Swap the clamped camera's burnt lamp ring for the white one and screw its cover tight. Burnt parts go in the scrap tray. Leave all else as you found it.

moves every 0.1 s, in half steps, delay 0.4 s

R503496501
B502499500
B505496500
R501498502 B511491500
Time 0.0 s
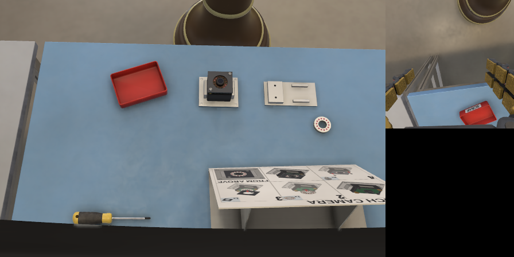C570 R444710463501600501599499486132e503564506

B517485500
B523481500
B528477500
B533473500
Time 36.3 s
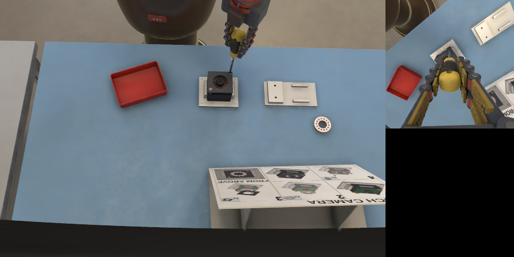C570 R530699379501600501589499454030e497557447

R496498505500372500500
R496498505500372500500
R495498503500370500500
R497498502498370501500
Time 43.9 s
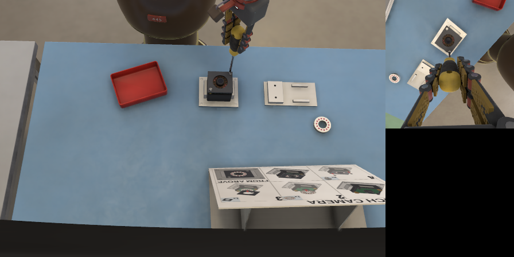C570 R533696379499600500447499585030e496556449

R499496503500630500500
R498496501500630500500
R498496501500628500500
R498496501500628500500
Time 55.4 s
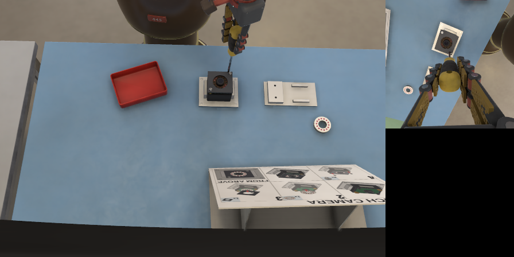C570 R531694378499600501472499596030e496556449

R481494488500622500500
R481496488500622500500
R480496486500620500500
R483498487500620500500
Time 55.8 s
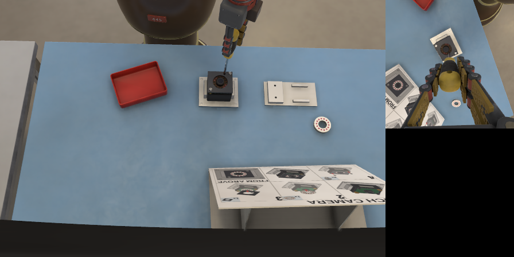C570 R527694374500600501553499585030e495555448

R483498487498622501500
R483500487498622501500
R484502489498622501500
R484502489500622500500
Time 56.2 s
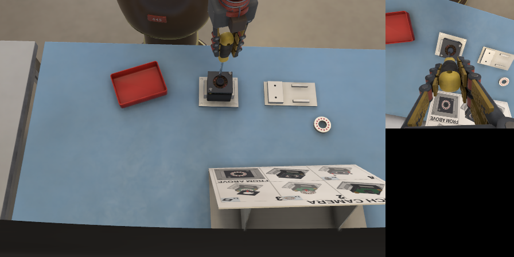C570 R523693371501600501598499517030e494556447

R485502490500622500500
R485502490499620498500
R487502494497620499500
R490504494498622501500
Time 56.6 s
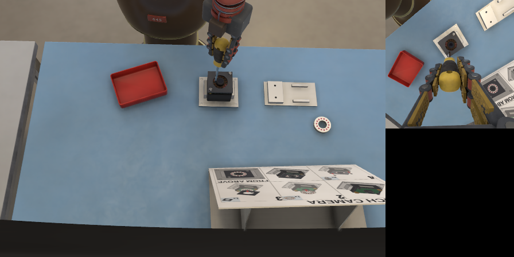C570 R519694369500600500578500437030e494556445

R494504497500622500500
R495504499500614500500
R496502500500574500500
R497498502498532501500
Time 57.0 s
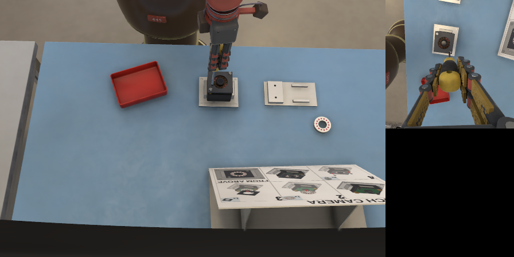C570 R516696368501600499505499400030e493557443

hold
hold
hold
hold
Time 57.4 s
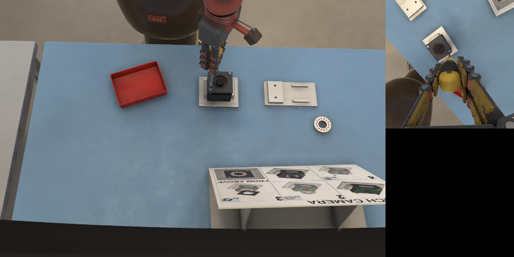C570 R517697368500600499444500417030e493558441

hold
R499496503
R499496503e498518501
Re498518501
hold
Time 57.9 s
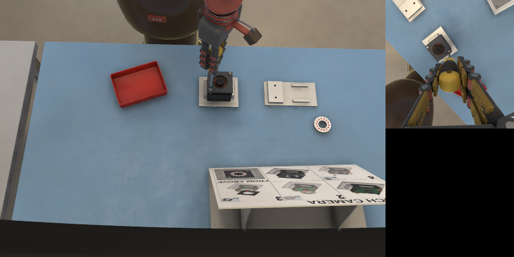C570 R517697368500600499443499418030e493558441

hold
hold
R499498503
R500502504
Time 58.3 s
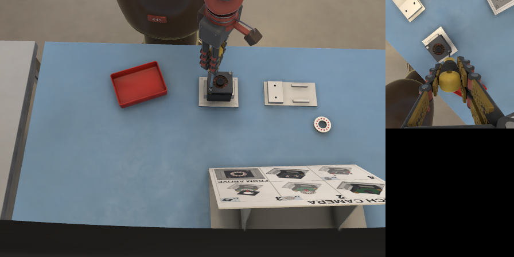C570 R517697368500600499443499418030e493559442

R499508505
R498512504500492500500
R498510504502450499500
R499502503500404500500
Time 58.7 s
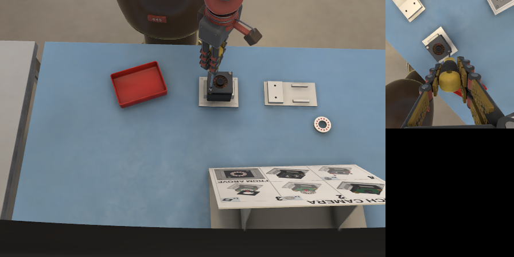C570 R517697368500600499443499418030e493559442

R499500505499378498500
R498500504499372498500
R498500504502370499500
R499500503502370499500
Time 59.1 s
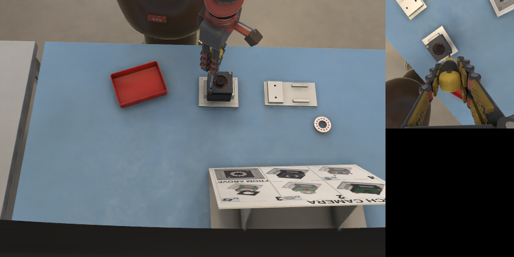C570 R517699368500600499454499411030e494560441

R499498503500372500500
R498498504500372500500
R498498504500370500500
R498498504500370500500
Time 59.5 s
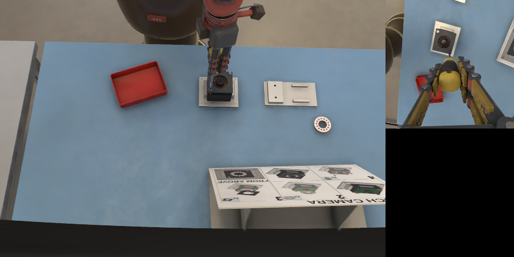C570 R516699367501600499538499407030e494560441

R497498502500372500500
R497498502500372500500
R497498502500372500500
R498498504500370500500
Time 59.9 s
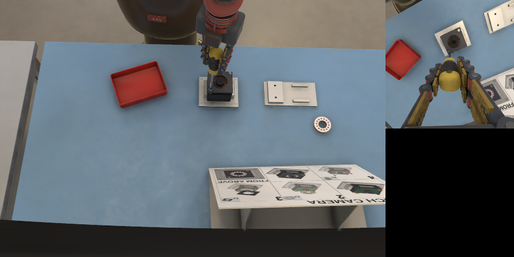C570 R516699366501600500596499471030e494560441

R498498504500370500500
R497498502500370500500
R498500501500372500500
R498500501500372500500
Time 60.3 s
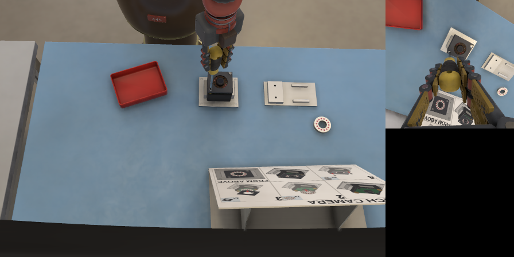C570 R517699365500600501582499557030e493560441

R499500503498372501500
R499498503497370499500
R498498501499370498500
R498498501499380498500
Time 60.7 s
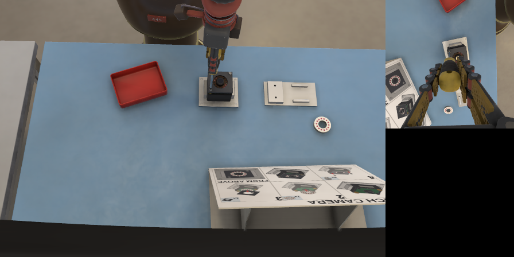C570 R518699366500600501507499600030e493560441

R498488501499422498500
R499480503497474499500
R499478503498544501500
R499488505500596500500
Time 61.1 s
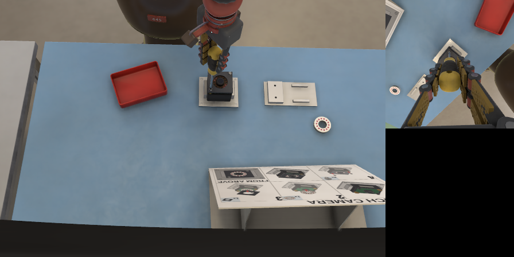C570 R519699367499600500426499568030e493560441

R498496504502622499500
R497498502500628500500
R497498502500628500500
R498496504500628500500
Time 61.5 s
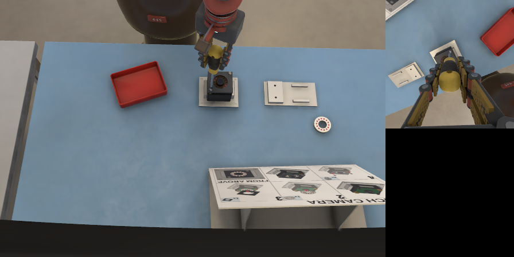C570 R519697368499600499413499549030e493559442

R499496505500628500500
R499496503500628500500
R499498503500628500500
R499496503500628500500
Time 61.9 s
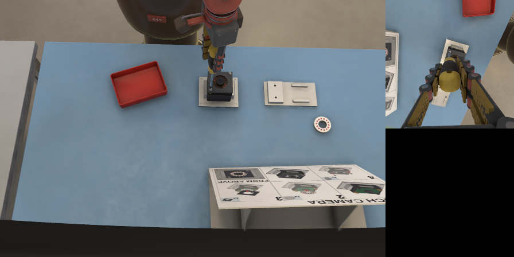C570 R519697366499600501481499598030e493559442

R499496503500628500500
R499496503500630500500
R499496503500630500500
R499496503500628500500
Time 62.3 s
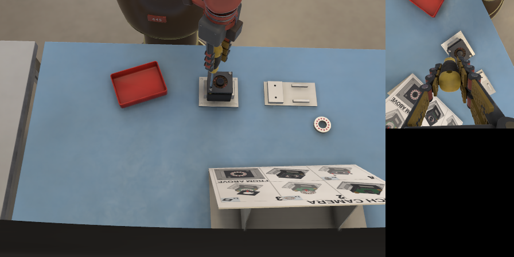C570 R518697366500600501564499576030e493559442

R499496503499628498500
R498496501499628498500
R497496502500630500500
R497496502500630500500
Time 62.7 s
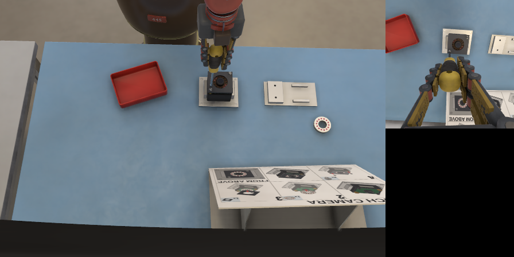C570 R517697366500600501600500497030e493559442

R499496503500628500500
R498496501498628501500
R498496501500628500500
R498496501500620500500
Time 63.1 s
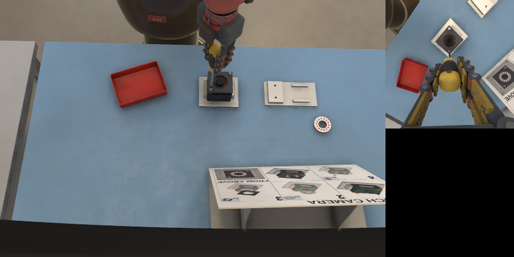C570 R516697367501600500561499421030e493558442

R498496504500580500500
R498496504
hold
R498496501500500500500
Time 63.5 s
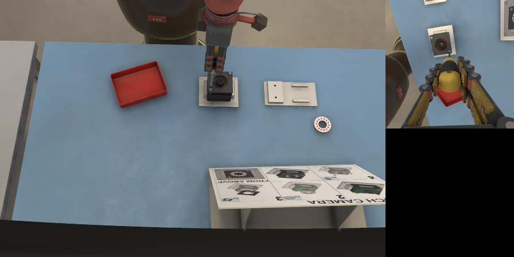C570 R516697368500600499476499403030e493559442

R498496501e500508500
Re501508502
hold
hold
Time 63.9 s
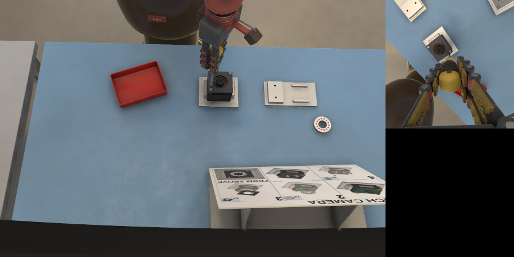C570 R517697369500600499444499417030e493558442

hold
R497506502
R497514502500492500500
R498512504500452500500
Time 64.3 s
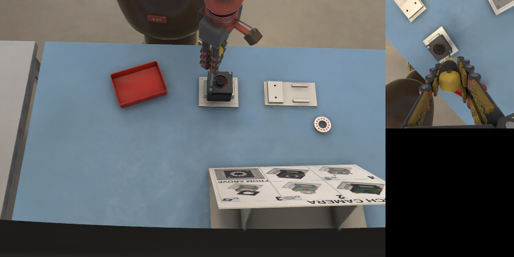C570 R517697368500600499444499417030e493559442

R499504503499406498500
R499498503499378498500
R499498503499372498500
R499498503500370500500
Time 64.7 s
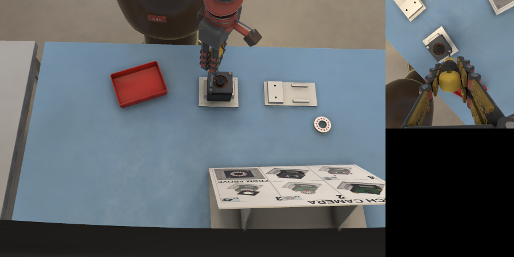C570 R517698368500600500445500416030e493560441

R499498503500370500500
R498498504500372500500
R498498504499372498500
R498498504500372500500
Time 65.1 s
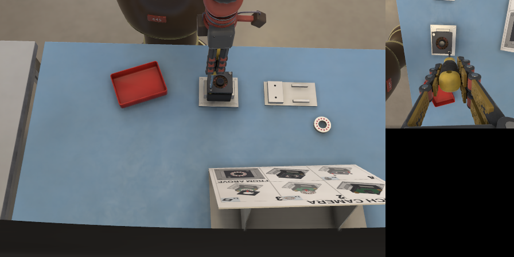C570 R516699368501600499516499401030e493560441

R498498504500370500500
R498498504500370500500
R497498502500372500500
R497498502500372500500
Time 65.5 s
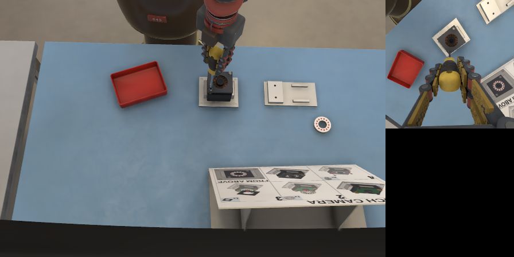C570 R516699366501600500587499451030e493560442

R497498502500372500500
R498498504500370500500
R498498504498370501500
R497498502498370501500
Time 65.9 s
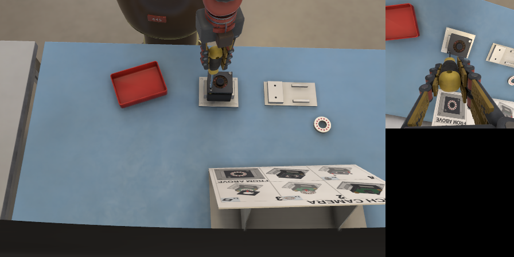C570 R517699366501600501593499538030e493560442

R497498502500372500500
R497498499500372500500
R498498501498372501500
R498498501498370501500
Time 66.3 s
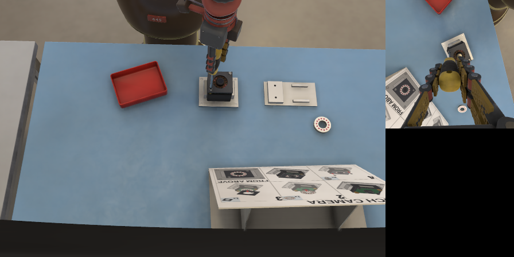C570 R518699366500600501529499596030e493559442

R498496501498378501500
R498488501498420501500
R497480502498476501500
R497480502498544501500
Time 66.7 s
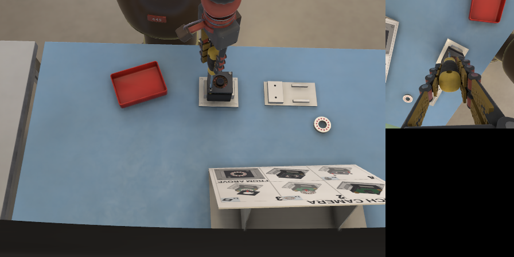C570 R519699367499600501444499583030e493560441

R499488505500596500500
R499496505500622500500
R499496503500628500500
R499496503500628500500
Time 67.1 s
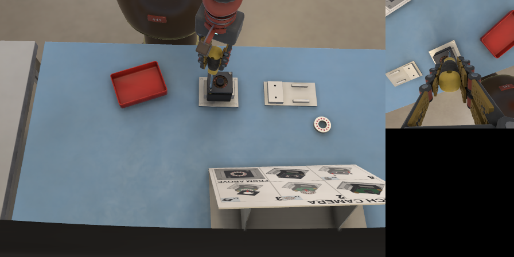C570 R518698368499600500408499540030e493559442

R499496503499628498500
R498496504499628498500
R498496504500630500500
R499496503500630500500
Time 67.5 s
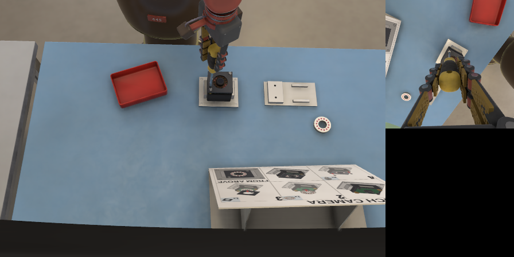C570 R519697367499600500460499591030e493559443

R501496502500628500500
R499496503500628500500
R499496503500628500500
R499496503500630500500
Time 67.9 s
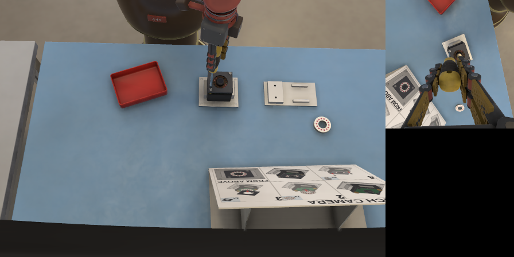C570 R518696366500600501546499589030e493558443

R498496501499630498500
R498496501499628498500
R497496502500628500500
R498496501500628500500
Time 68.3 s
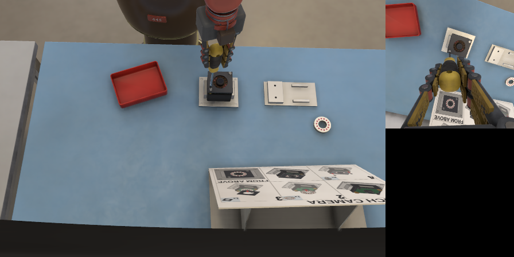C570 R517696366500600501598500520030e493558443

R498498501500630500500
R498498501500630500500
R497496502500630500500
R497496502498628501500
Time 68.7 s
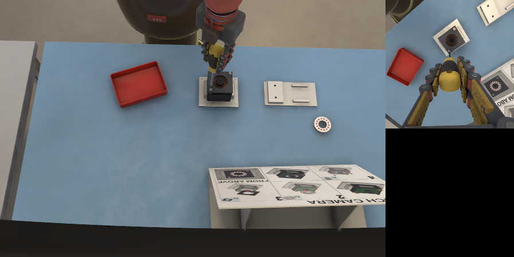C570 R516696367501600500577499436030e493559443

R498496504498620501500
R498496504500578500500
R499496503499534498500
R498496501
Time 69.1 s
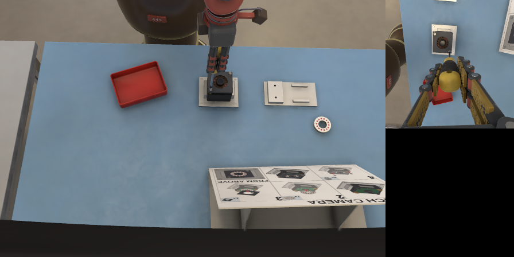C570 R516697368500600500497500400030e493559442

hold
hold
R496498505
R496500505
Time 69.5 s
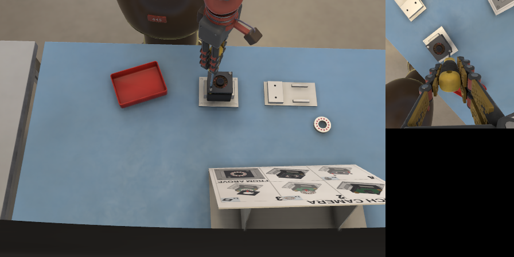C570 R517696368500600499444499417030e493559442

R496508505
R499512503500492500500
R499510503500450500500
R501502502500404500500
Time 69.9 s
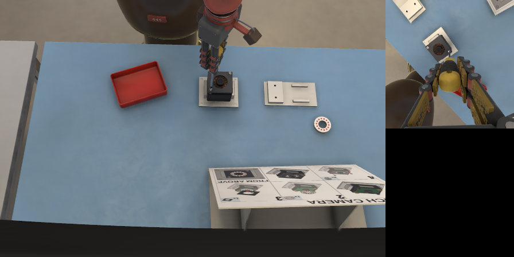C570 R517697368500600499443499418030e493559442

R499498503500378500500
R498498504500372500500
R497498502500372500500
R497498502500372500500
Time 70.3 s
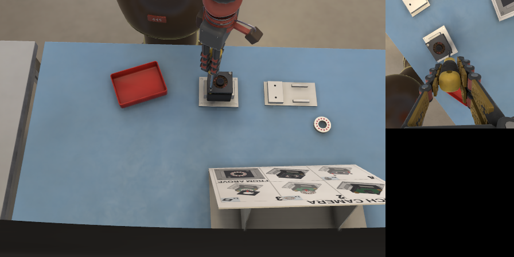C570 R516699368500600499462500407030e493559441

R498498501500372500500
R499498503500372500500
R499498503500370500500
R498498504500370500500
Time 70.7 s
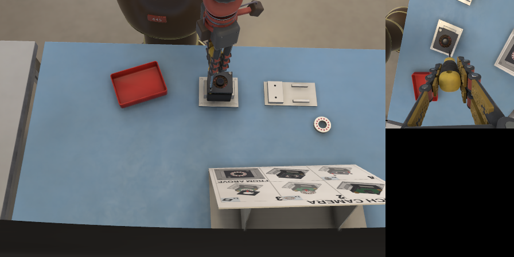C570 R516699367501600500548499412030e493559441

R498498504500372500500
R498498504500372500500
R498498504500370500500
R498498504500370500500
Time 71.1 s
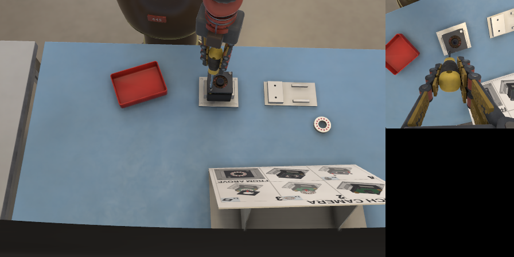C570 R516699366501600501598499482030e494559441

R498498504500372500500
R499498503500372500500
R499498503500372500500
R498498504500370500500
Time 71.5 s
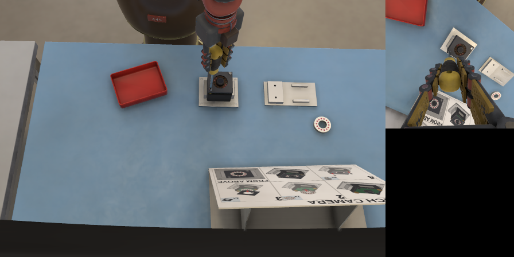C570 R518699365500600501575499566030e493559441

R497498502500370500500
R497498502500372500500
R497498502500372500500
R498496504500380500500
